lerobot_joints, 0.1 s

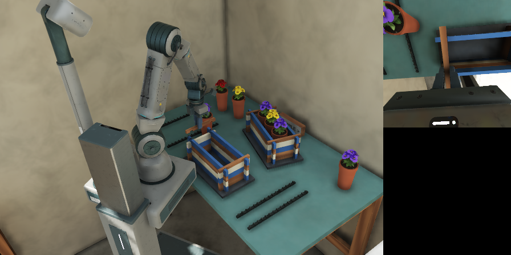R joints 43 14 39 138 -16 32 38, 377 -37 974, 0 1 -100, -49 -87 -1, 11. Torso joints 561. Base. Camera -757 -704 1913, 69 43 -59, 47 -88 -9
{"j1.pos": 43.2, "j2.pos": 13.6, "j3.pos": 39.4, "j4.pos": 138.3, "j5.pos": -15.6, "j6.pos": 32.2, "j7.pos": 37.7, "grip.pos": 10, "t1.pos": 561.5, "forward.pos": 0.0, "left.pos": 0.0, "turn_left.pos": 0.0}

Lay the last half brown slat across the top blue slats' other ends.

{"j1.pos": 40.1, "j2.pos": 18.1, "j3.pos": 36.4, "j4.pos": 139.7, "j5.pos": -23.1, "j6.pos": 27.5, "j7.pos": 44.8, "grip.pos": 5, "t1.pos": 561.6, "forward.pos": -0.1, "left.pos": 0.0, "turn_left.pos": 0.0}
